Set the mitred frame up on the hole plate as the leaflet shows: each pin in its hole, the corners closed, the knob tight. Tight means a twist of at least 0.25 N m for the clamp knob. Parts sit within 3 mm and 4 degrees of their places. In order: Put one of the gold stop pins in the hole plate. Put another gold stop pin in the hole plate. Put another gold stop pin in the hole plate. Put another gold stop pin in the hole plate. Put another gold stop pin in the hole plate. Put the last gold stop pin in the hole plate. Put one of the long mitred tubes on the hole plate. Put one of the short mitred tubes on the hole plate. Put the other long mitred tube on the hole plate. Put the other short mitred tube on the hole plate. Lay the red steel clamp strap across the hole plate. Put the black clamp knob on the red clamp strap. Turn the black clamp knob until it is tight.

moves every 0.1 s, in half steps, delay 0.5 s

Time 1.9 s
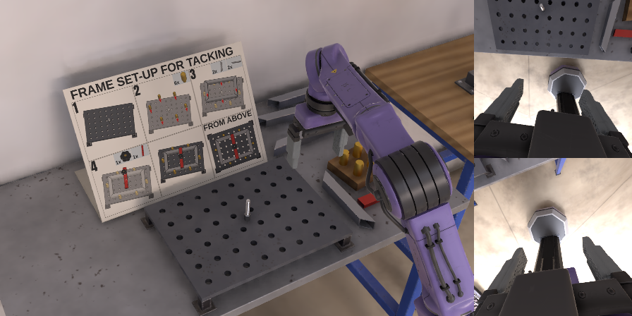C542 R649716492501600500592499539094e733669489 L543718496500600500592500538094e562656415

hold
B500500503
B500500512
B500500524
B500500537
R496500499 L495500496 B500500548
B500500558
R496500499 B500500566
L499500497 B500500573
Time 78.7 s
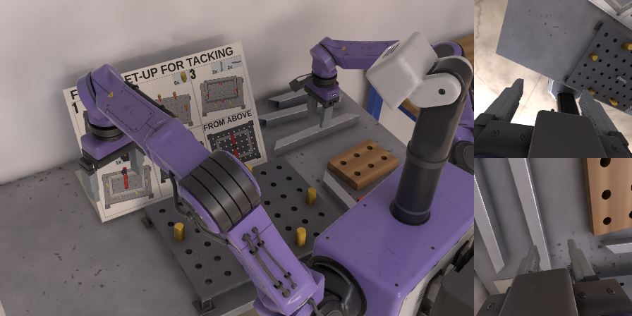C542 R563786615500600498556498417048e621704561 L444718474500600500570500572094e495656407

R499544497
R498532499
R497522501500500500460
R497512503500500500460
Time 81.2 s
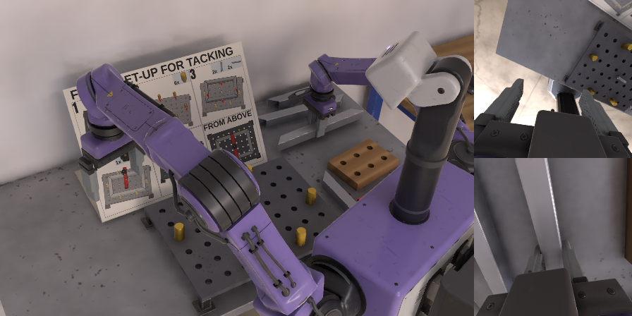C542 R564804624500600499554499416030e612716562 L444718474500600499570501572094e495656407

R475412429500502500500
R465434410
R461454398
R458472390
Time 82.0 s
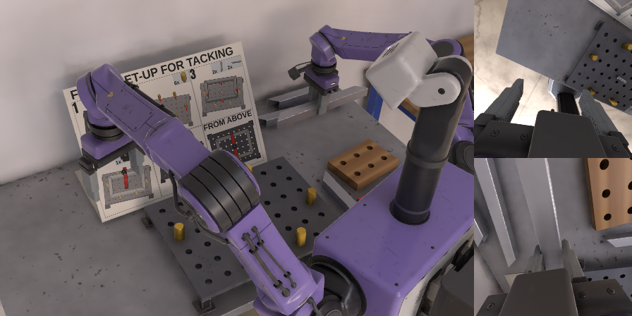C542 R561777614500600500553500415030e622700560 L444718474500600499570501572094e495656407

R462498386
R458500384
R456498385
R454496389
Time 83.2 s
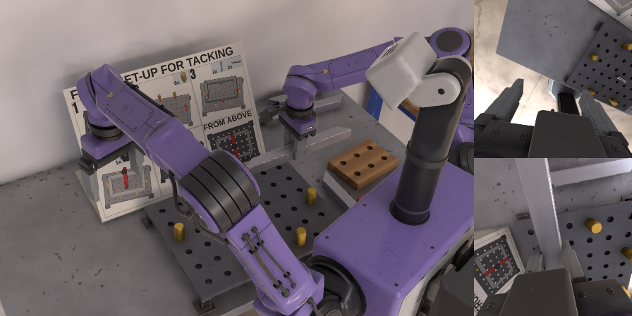C542 R540773560500600500552499414030e620692557 L444718474500600499570501572094e495656407

R458500384
R463504382
R467510383500500500500
R469522390
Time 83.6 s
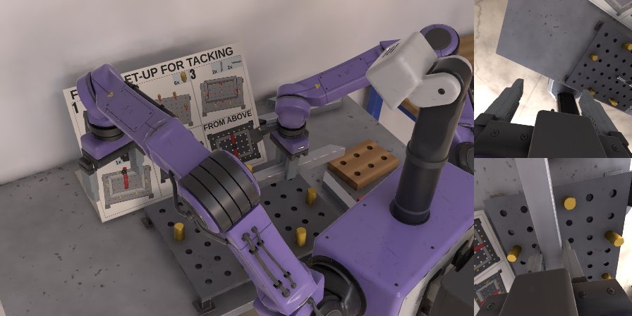C542 R534773542500600499551500414030e612689556 L444718474500600499570501572094e495656407

R471536402
R475552428
R485562453
R494564478
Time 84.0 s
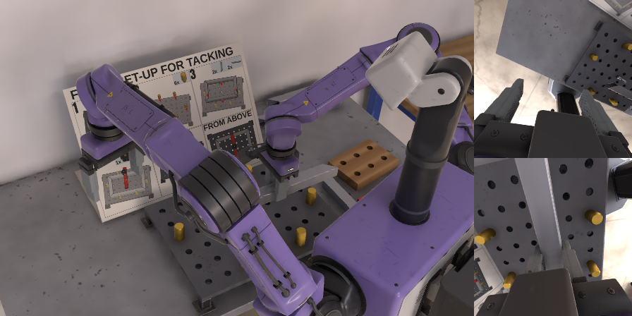C542 R527774523500600500551500414030e599688553 L444718474500600499570501572094e495656407

R500560494
R502552501
R502542501
R501530498
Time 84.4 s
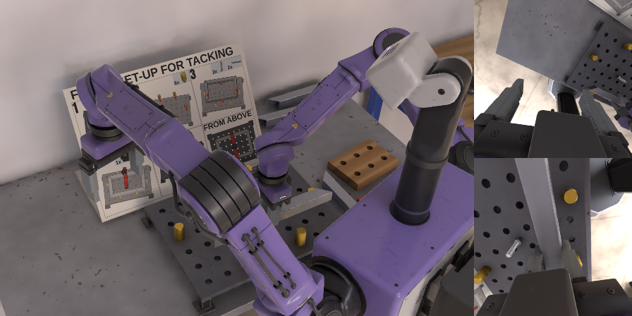C542 R522779507500600500550500414030e586689549 L444718474500600499570500572094e495656407

R499516497
hold
R500502500
hold
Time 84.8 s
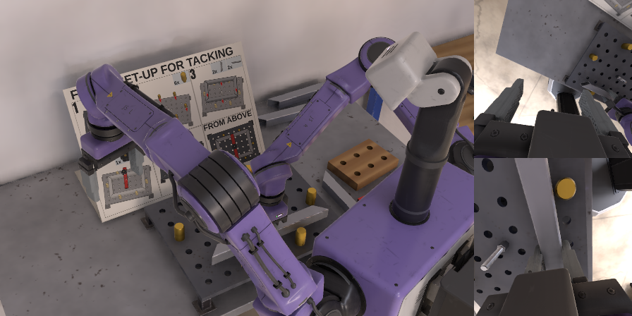C542 R521790504500600499551500414030e580695549 L444718474500600499570501572094e495656407

hold
R500496500
hold
hold
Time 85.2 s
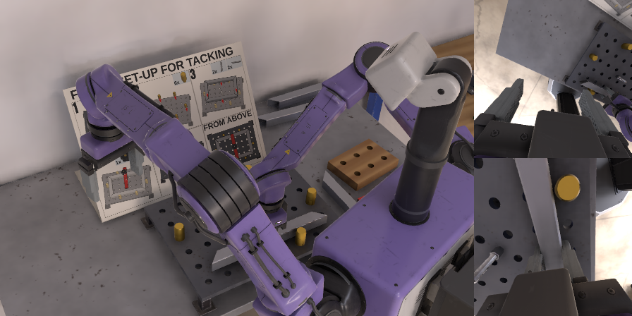C542 R521794504500600499551500414030e579697549 L444718474500600499570500572094e495656407

R500498500
R499500497
R497502497
R497502497500502500500
hold
R501500498
hold
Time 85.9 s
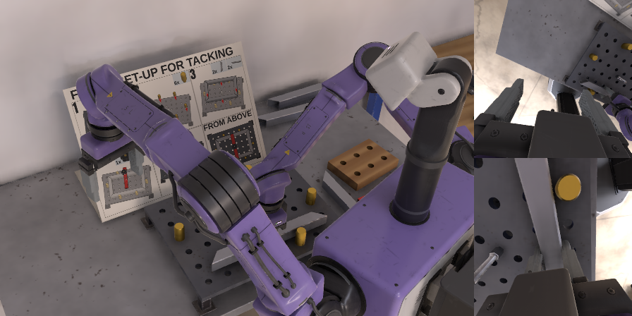C542 R521794504500600499551500414030e579697549 L444718474500600499570500572094e495656407

R501498498
hold
hold
hold
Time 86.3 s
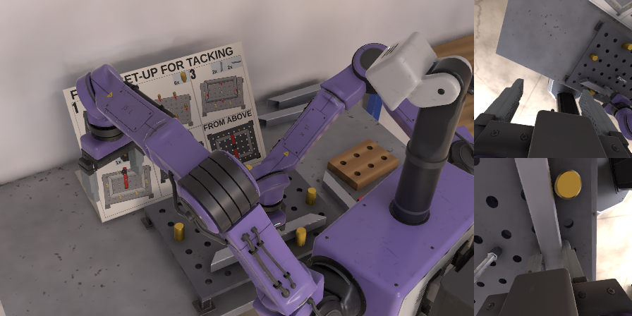C542 R520795504499600499550500413030e578698548 L444718474500600499570500572094e495656407

R501498498
R501500498
R503502497
hold
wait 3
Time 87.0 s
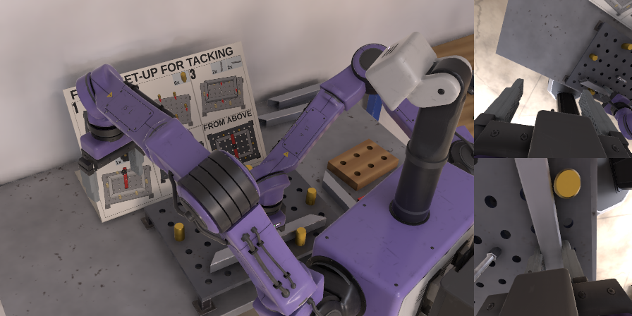C542 R520795504499600499550500413030e578698548 L444718474500600499570500572094e495656407

R500502500500500500515
R500502500500500500514
hold
hold
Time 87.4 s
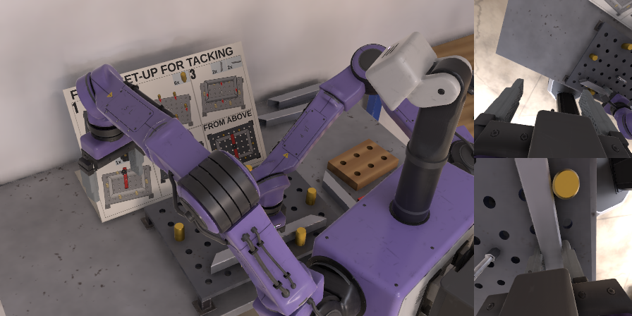C542 R521796503500600500550500413030e577698548 L444718474500600499570500572094e495656407

hold
hold
R500490500
R500476500
R503458499
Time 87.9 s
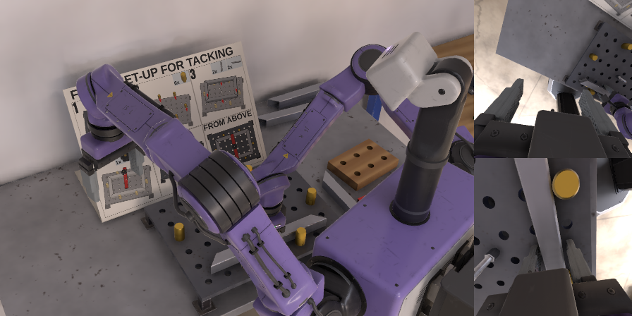C542 R521796503500600500550500413044e577698548 L444718474500600499570500572094e495656407

R504444500
R509432504500508500500
R517426511500518500500
R534432529500530500500
R547442545500538500500
R561462557500544500500
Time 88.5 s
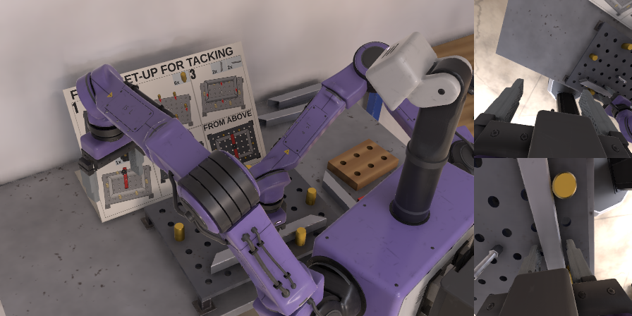C542 R521792503500600500550500413044e578697548 L444718474500600499570500572094e495656407

R568478562498548499500
R571490565498548499500
R570496567501548498500
R571498570501548498500
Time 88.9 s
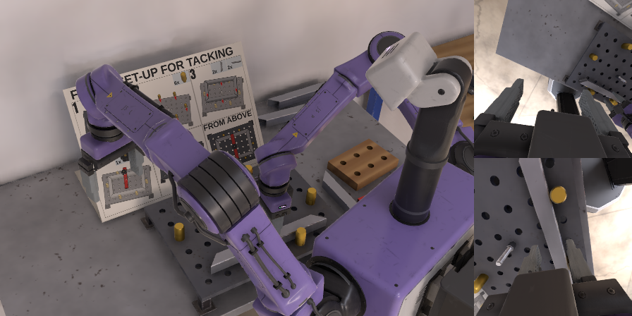C542 R524781506499600500540500409044e585691549 L444718474500600500570500572094e495656407

R573500570501550498500
R572500568501550498500
R571500565501548498500
R572500563501548498500
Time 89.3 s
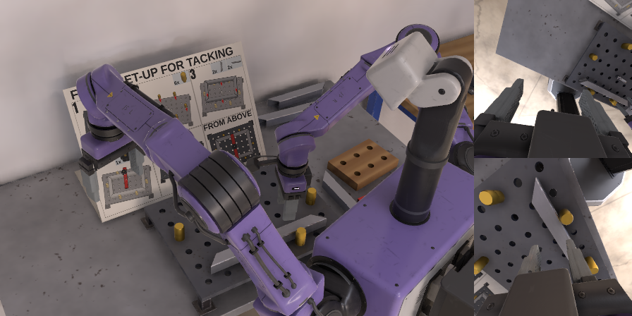C542 R535777516499600499515499401044e600689554 L444718474500600500570500572094e495656407

R572498563501548498500
R575500567501548498500
R576502567501548498500
R577508566501548498500
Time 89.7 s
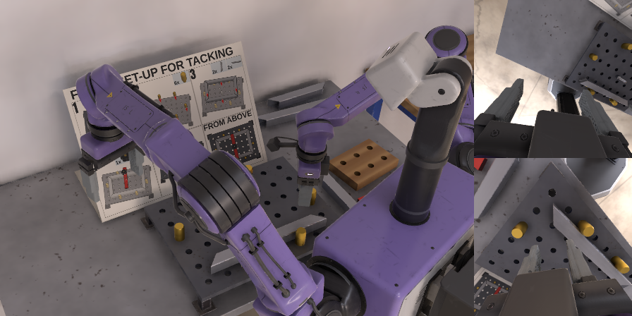C542 R547776528499600499487499401044e618691557 L444718474500600500570500572094e495656407

R574512562501550498500
R569522558501550498500
R564536556501548498500
R554556548501548498500
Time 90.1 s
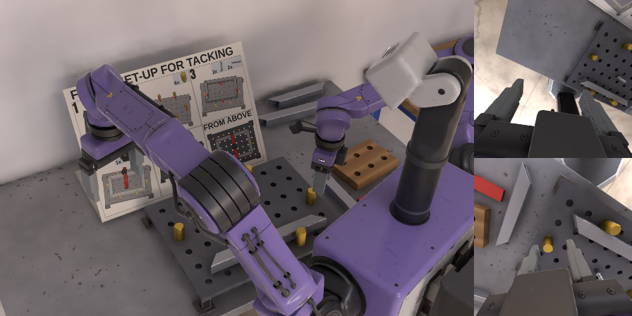C542 R559776538499600499461499408044e635696556 L444718474500600500570500572094e495656407

R541572538501548498500
R524588525501546498500
R511596515501540498500
R503596508503528499500
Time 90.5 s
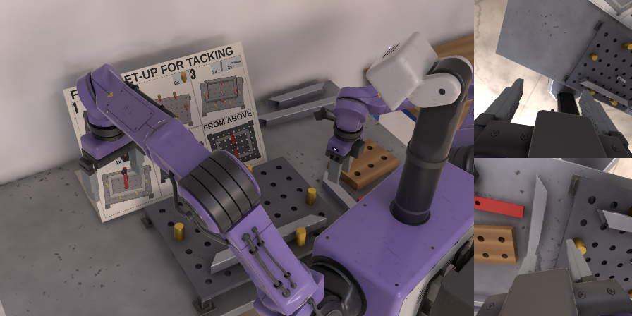C542 R571778548498600499437498422044e652707552 L444718474500600500570500572094e495656407

R502590505
R501576503
R502562501
R502544501
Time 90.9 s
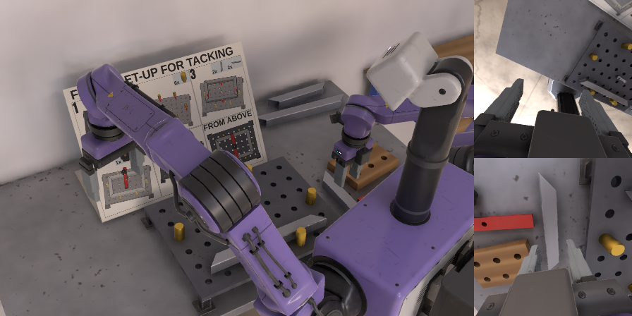C542 R577790554499600499419498442044e659718548 L445718474500600500570500572094e495656407

R501530503
hold
R500506500500500500500
hold
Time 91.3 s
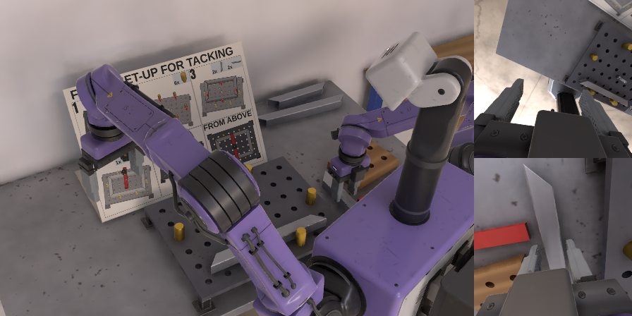C542 R577804555499600500414500450044e653714552 L444718474500600499570500572094e495656407

R500500500
hold
hold
R500500500500500500460
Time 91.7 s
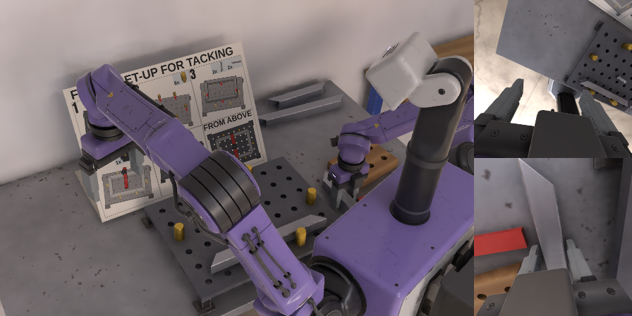C542 R578809555499600500414499450044e650713553 L444718474500600499570500572094e495656407

R500500500500500500460
R500502500500500500468
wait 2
R502502501
hold
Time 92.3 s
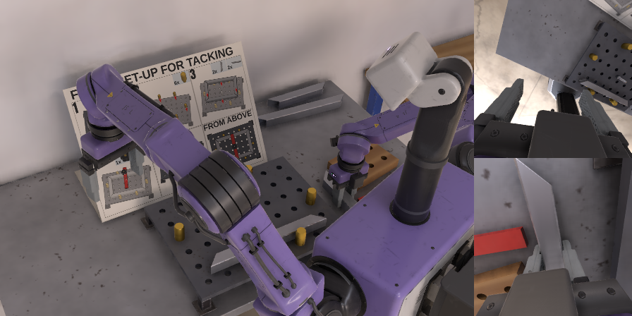C542 R577809555499600501414499449030e650713554 L444718474500600500570500572094e495656407

hold
hold
R500496500
R500488500
R499476502
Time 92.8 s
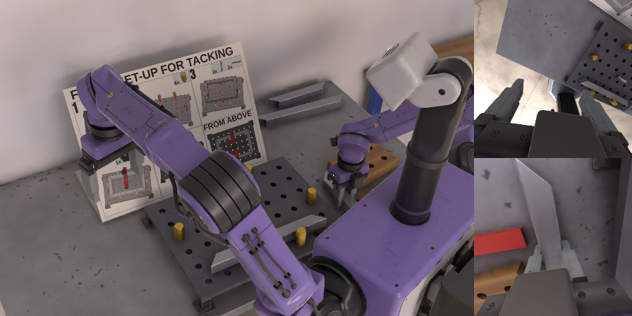C542 R577809555499600501414500450030e650713554 L444718473500600500570500572094e495656407

R497462501
R499448502
R499436502
R501426503
R499422502
R494420498
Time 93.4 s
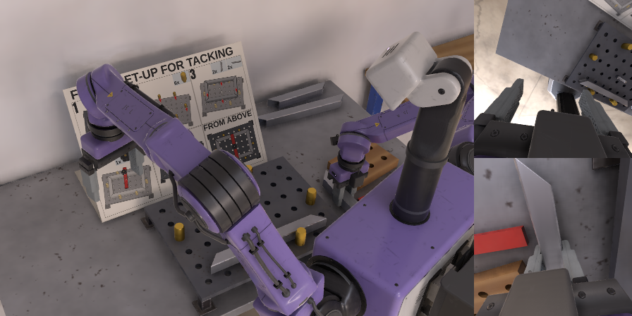C542 R577808555499600501414499450030e651713553 L444718474500600499570501572094e495656407

R487422495
R473428491
R458440487
R442460483
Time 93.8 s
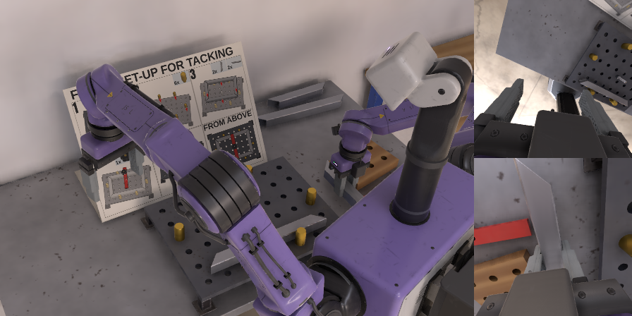C542 R577798556499600501414499450030e656715550 L444718474500600499570500572094e495656407

R431478479
R423490478
R421496477
R421496477
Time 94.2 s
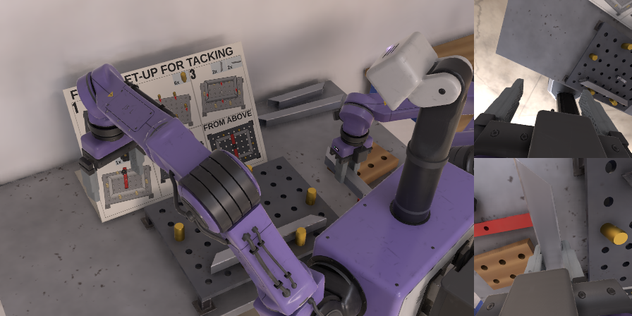C542 R576786555499600501414499450030e657715549 L444718474500600499570501572094e495656407

R423496478
R423498478
R425502478
R431514483
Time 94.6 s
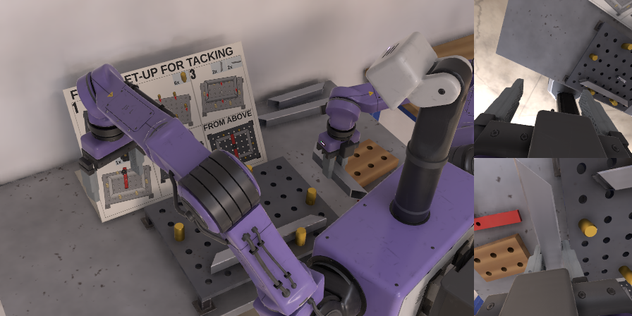C542 R565781553500600501414500450030e645702554 L444718474500600499570501572094e495656407

R442530488
R462544493
R480554496
R496552500
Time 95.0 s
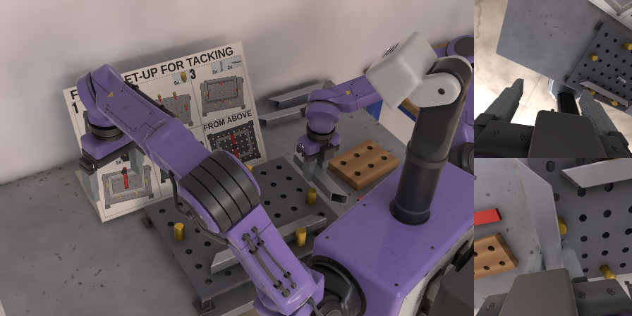C542 R553780549500600501414500450030e630696557 L444718474500600499570501572094e495656407

R502546501
R504534501
R503522499
R500512500
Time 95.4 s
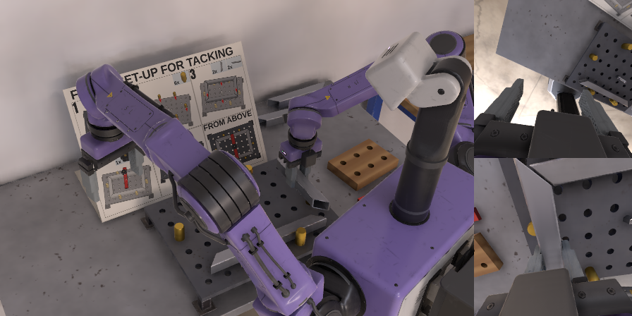C542 R543785546500600501414500449030e618695558 L444718474500600499570500572094e495656407

hold
hold
hold
hold
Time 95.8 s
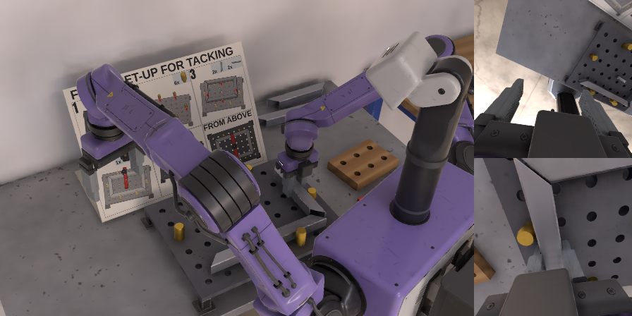C542 R542793546499600501414500450030e615699560 L444718474500600499570501572094e495656407

R503500499
R503502497
R503504497
R501504496
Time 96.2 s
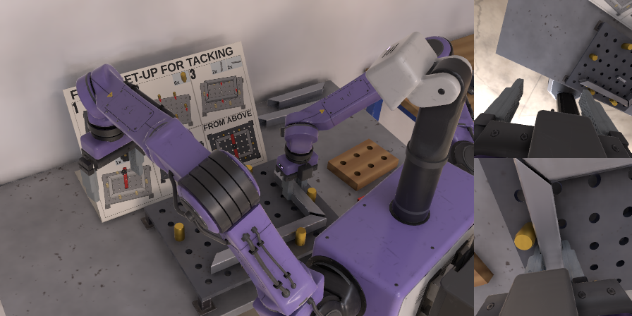C542 R542795547499600501414499450030e614699560 L444718474500600499570500572094e495656407

R501504496
hold
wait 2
R501498498
R501500498
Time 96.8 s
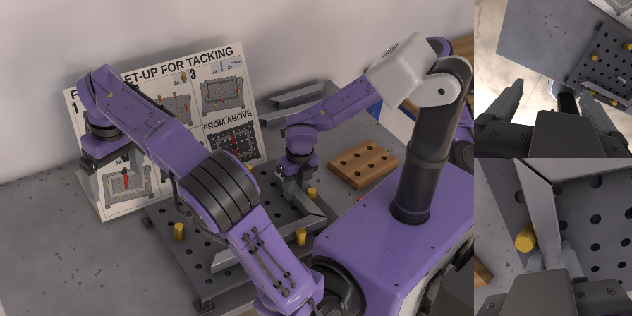C542 R543795546499600501414499450030e614700560 L444718474500600499570500572094e495656407

hold
R501500498
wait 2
R501500498
hold
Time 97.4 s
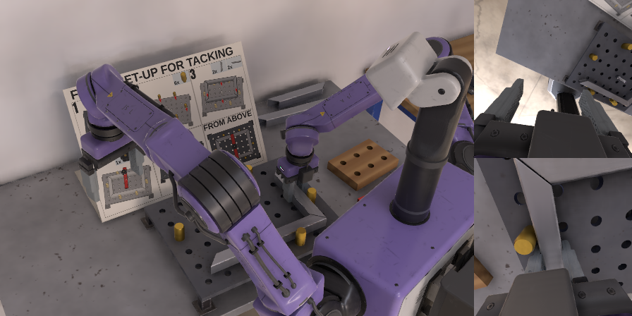C542 R543796546499600501414499450030e614700560 L444718474500600499570500572094e495656407

R501498498
hold
hold
R501500498500500500515
R501500498500500500514
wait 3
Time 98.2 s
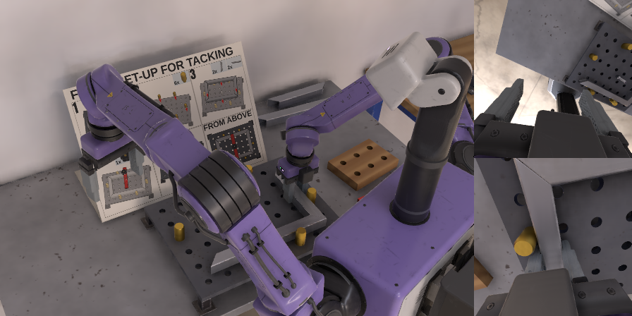C542 R543796546499600501414500450030e614700560 L444718474500600499570500572094e495656407

hold
R500490500
R499476497
R499460497
R501448498
R502440505500492500500
